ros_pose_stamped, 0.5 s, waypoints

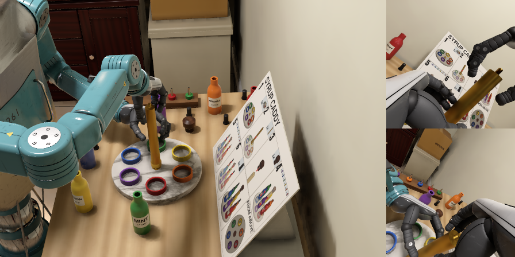R 417 115 210, 0 0 -100, 28 96 0, 43, tips 15 18 124, 21 76 126, 4 76 126. L 416 120 133, 48 -87 -5, -87 -48 0, 36, tips 15 -21 124, 21 -72 125, 4 -72 125. Base. Camera 789 -874 1026, -20 74 -64, 97 23 -4
right_pose: {position: {x: 0.4171, y: 0.1148, z: 0.2100}, orientation: {x: 0.142, y: 0.990, z: -0.002, w: 0.000}}
right_gripper: {position: 0.0432}
right_thumb: {thumb_x: 0.0155, thumb_y: 0.0178, thumb_z: 0.1244}
right_index: {index_x: 0.0210, index_y: 0.0759, index_z: 0.1257}
right_middle: {middle_x: 0.0038, middle_y: 0.0760, middle_z: 0.1256}
left_pose: {position: {x: 0.4155, y: 0.1196, z: 0.1333}, orientation: {x: 0.624, y: -0.368, z: 0.594, w: 0.350}}
left_gripper: {position: 0.0359}
left_thumb: {thumb_x: 0.0151, thumb_y: -0.0211, thumb_z: 0.1242}
left_index: {index_x: 0.0215, index_y: -0.0720, index_z: 0.1251}
left_middle: {middle_x: 0.0038, middle_y: -0.0719, middle_z: 0.1252}
base: {forward: 0.0000, left: 0.0000, turn_left: 0.000}

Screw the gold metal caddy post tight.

right_pose: {position: {x: 0.4176, y: 0.1161, z: 0.2097}, orientation: {x: -0.303, y: 0.953, z: -0.002, w: 0.001}}
right_gripper: {position: 0.0435}
right_thumb: {thumb_x: 0.0158, thumb_y: 0.0172, thumb_z: 0.1243}
right_index: {index_x: 0.0210, index_y: 0.0760, index_z: 0.1257}
right_middle: {middle_x: 0.0038, middle_y: 0.0761, middle_z: 0.1256}
left_pose: {position: {x: 0.4158, y: 0.1198, z: 0.1334}, orientation: {x: 0.623, y: -0.367, z: 0.596, w: 0.349}}
left_gripper: {position: 0.0361}
left_thumb: {thumb_x: 0.0149, thumb_y: -0.0211, thumb_z: 0.1242}
left_index: {index_x: 0.0214, index_y: -0.0721, index_z: 0.1251}
left_middle: {middle_x: 0.0037, middle_y: -0.0718, middle_z: 0.1252}
base: {forward: 0.0002, left: 0.0001, turn_left: 0.000}
